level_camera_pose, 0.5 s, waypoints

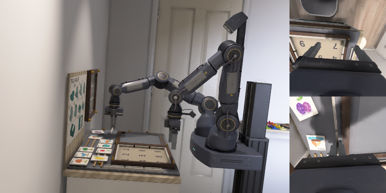R -163 406 1791, 0 100 0, 100 0 3, 5. L 160 371 1377, 0 100 0, 2 0 -100, 110. Base. Camera 1332, 1 11 99, 100 -8 0
R459602698500600500600500503005 L540593594500600500502500400110 B500500500

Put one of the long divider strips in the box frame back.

R480602652500600499600500503005
